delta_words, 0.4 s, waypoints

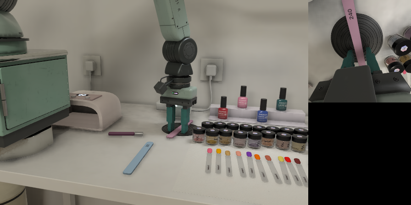R 70 267 775, 0 100 0, 89 0 -46, 32. Camera 282, 0 24 97, 100 0 0

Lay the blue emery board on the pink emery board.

R left 17 up 37 near 29 tipaway 0 open 12
